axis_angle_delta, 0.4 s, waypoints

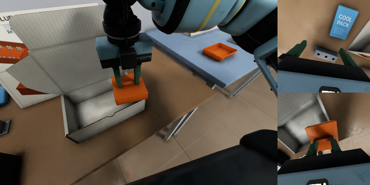R 452 -49 941, 0 0 -100, 0 -100 0, 39. L 540 523 917, 0 0 -100, 40 -91 0, 110. Base. Head -15 50. Camera 234 -21 1152, 62 -17 -77, -26 -97 0

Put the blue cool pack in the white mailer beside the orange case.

right position: -0.1 0.1 0.1; rotation: -1.00 0.02 0.01 0.2; gripper: 2.9
left position: -0.1 0.1 0.0; rotation: -0.64 -0.77 -0.02 0.2; gripper: 11.0
base: 0.1 -0.3 -0.6
head: -0.1 -0.1
